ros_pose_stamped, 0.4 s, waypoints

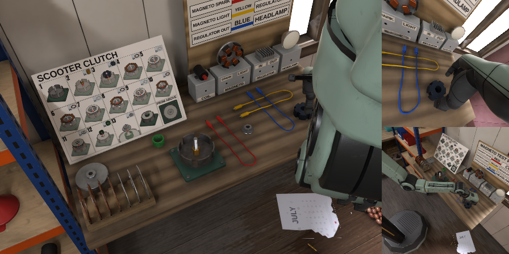R 467 -573 67, 0 0 -100, 64 -76 0, 53, tips 19 7 149, 20 106 150, 7 53 90, -14 48 79. Camera 29 248 856, 56 -41 -72, -64 -76 -6
pose: {position: {x: 0.4671, y: -0.5726, z: 0.0668}, orientation: {x: -0.939, y: -0.343, z: -0.001, w: 0.001}}
gripper: {position: 0.0534}
thumb: {thumb_x: 0.0194, thumb_y: 0.0066, thumb_z: 0.1485}
index: {index_x: 0.0198, index_y: 0.1057, index_z: 0.1501}
middle: {middle_x: 0.0074, middle_y: 0.0525, middle_z: 0.0897}
ring: {ring_x: -0.0137, ring_y: 0.0483, ring_z: 0.0794}

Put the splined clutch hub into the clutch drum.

pose: {position: {x: 0.4661, y: -0.5712, z: 0.0310}, orientation: {x: -0.858, y: -0.514, z: 0.000, w: -0.002}}
gripper: {position: 0.0535}
thumb: {thumb_x: 0.0194, thumb_y: 0.0064, thumb_z: 0.1485}
index: {index_x: 0.0198, index_y: 0.1056, index_z: 0.1501}
middle: {middle_x: 0.0074, middle_y: 0.0525, middle_z: 0.0896}
ring: {ring_x: -0.0138, ring_y: 0.0484, ring_z: 0.0791}
